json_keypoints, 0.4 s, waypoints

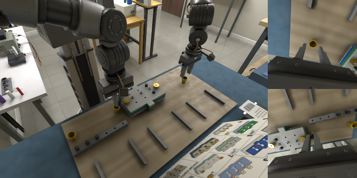R 497 -112 126, 0 -1 -100, -15 -99 0, 12. L 549 292 72, 0 0 -100, -13 -99 0, 42. Camera 799 -312 554, -52 48 -71, 68 73 -1
{"right": {"points": [496.9, -111.8, 246.4, 499.3, -96.5, 126.3, 494.5, -128.3, 126.5]}, "left": {"points": [549.4, 291.2, 191.8, 544.9, 260.7, 71.7, 552.9, 322.5, 71.9]}}

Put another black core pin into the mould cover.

{"right": {"points": [459.5, 19.7, 241.3, 460.8, 29.5, 121.2, 457.8, 9.7, 121.3]}, "left": {"points": [549.4, 290.7, 192.0, 544.9, 260.2, 71.9, 552.9, 322.0, 72.1]}}
